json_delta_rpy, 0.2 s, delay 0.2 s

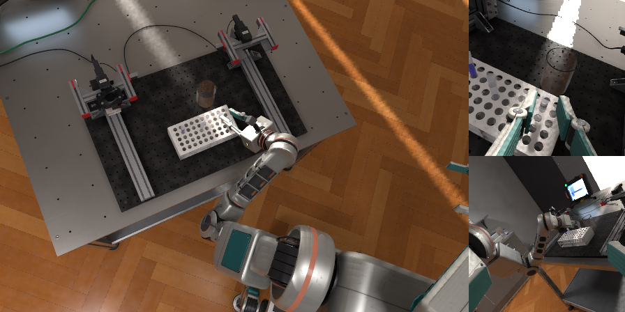R 428 -106 351, -7 99 -7, 92 4 -39, 144. L 468 567 136, 38 72 -58, 88 -47 0, 28. Camera -19 539 1300, 30 -3 -95, 33 -93 13

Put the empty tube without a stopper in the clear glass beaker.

{"left": {"position": {"x": 4.1, "y": 6.8, "z": -9.1}}}
